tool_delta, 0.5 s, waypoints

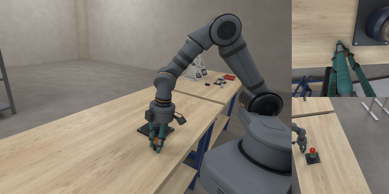R 79 446 574, -1 100 1, -11 -1 99, 35. Base. Camera 1323, 2 36 93, 100 -7 0

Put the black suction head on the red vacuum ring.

R500500491500500500490
